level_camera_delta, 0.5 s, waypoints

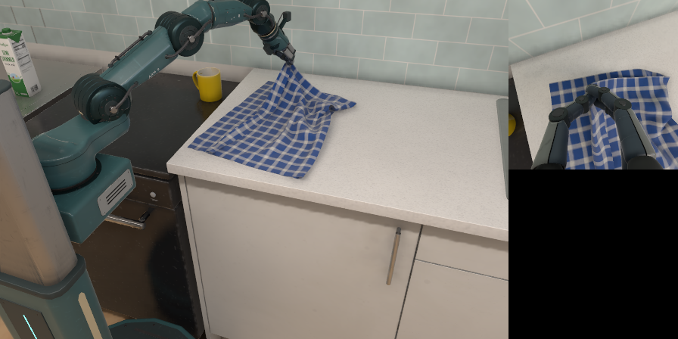R 79 520 1286, 42 79 44, 77 -5 -64, 0, tips 0 -3 121, 10 -1 122, -10 6 121. Camera 699, -2 58 81, 100 4 0

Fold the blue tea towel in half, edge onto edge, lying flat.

R496426475505510503500t500524483i500480486m500483491
